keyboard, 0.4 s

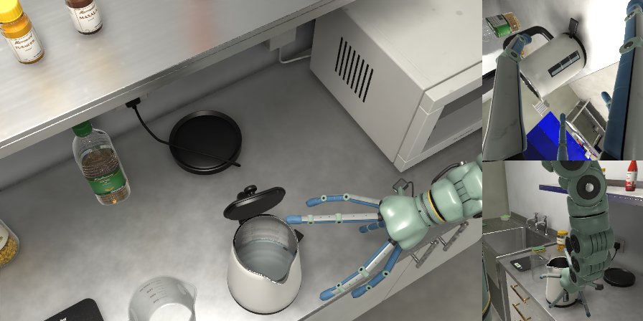R 140 927 364, -76 65 -10, 25 13 -96, 182, tips 0 -100 192, 138 -45 166, 59 81 191, -59 81 192, -138 -45 166. Camera 1080, -2 85 52, 100 3 0

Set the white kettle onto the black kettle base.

> a15 f5 s2
